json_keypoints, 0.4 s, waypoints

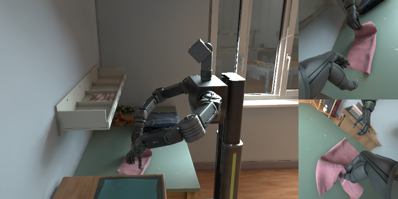R 454 -35 63, 0 1 -100, 29 96 1, 0, tips 11 28 105, 14 41 105, 4 41 106, -11 39 103, -24 40 92. L 470 229 94, 0 0 -100, -56 83 0, 50, tips 13 -8 104, 17 -71 105, 3 -71 105, -11 -71 102, -23 -73 92. Base. Camera 425 1480 867, -3 -95 -31, -100 3 -2
{"right": {"points": [454.1, -35.4, 183.3, 451.5, -44.2, 63.2, 457.4, -25.1, 63.4], "thumb": [11.2, 28.4, 105.0], "index": [14.4, 40.7, 104.8], "middle": [4.2, 41.1, 105.8], "ring": [-10.5, 39.2, 103.0], "little": [-23.5, 39.7, 91.8]}, "left": {"points": [469.8, 228.6, 214.2, 450.5, 257.8, 94.3, 489.2, 199.9, 94.2], "thumb": [12.8, -8.5, 104.2], "index": [17.5, -70.6, 105.5], "middle": [3.3, -70.7, 105.1], "ring": [-10.5, -71.0, 102.3], "little": [-23.0, -72.9, 91.8]}, "base": [0.0, 0.0, 0.000]}

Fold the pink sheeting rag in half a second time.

{"right": {"points": [463.8, -8.2, 197.6, 461.3, -16.8, 77.5, 467.2, 2.3, 77.7], "thumb": [14.5, 50.5, 96.6], "index": [16.2, 28.7, 100.1], "middle": [4.2, 35.5, 103.1], "ring": [-10.2, 37.9, 102.5], "little": [-23.4, 40.4, 91.7]}, "left": {"points": [469.6, 228.4, 214.4, 450.4, 257.6, 94.4, 489.1, 199.7, 94.3], "thumb": [12.9, -8.2, 104.2], "index": [17.5, -70.1, 105.5], "middle": [3.2, -70.9, 105.0], "ring": [-10.5, -70.9, 102.3], "little": [-23.1, -73.2, 91.9]}, "base": [0.1, 0.0, 0.000]}
